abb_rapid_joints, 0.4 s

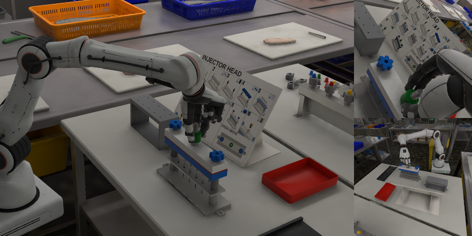R joints 58 18 76 8 95 -110, 479 -406 1055, 1 1 -100, 94 33 1, 25, tips 22 42 176, 34 88 177, 9 90 177, -14 60 80, -31 60 72. Torso joints 384. Base. Camera -518 -1332 1811, 62 63 -46, 72 -69 4
MoveAbsJ [57.8,17.7,75.5,8.5,95.3,-110.4], vmax, fine, tool0;
g_MoveTo 25.0;
Set_thumb [22.0,42.3,176.3];
Set_index [33.7,87.6,177.2];
Set_middle [8.7,89.5,177.5];
Set_ring [-14.1,60.3,79.5];
Set_little [-31.2,59.7,72.3];
Set_torso [383.6];
Set_base [0.0,0.0,0.0];

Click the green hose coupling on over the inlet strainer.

MoveAbsJ [57.8,17.7,76.5,8.9,94.3,-110.6], vmax, fine, tool0;
g_MoveTo 9.5;
Set_thumb [23.8,70.4,167.3];
Set_index [31.6,76.5,174.2];
Set_middle [8.7,75.5,171.4];
Set_ring [-14.3,60.6,79.1];
Set_little [-30.6,59.7,72.3];
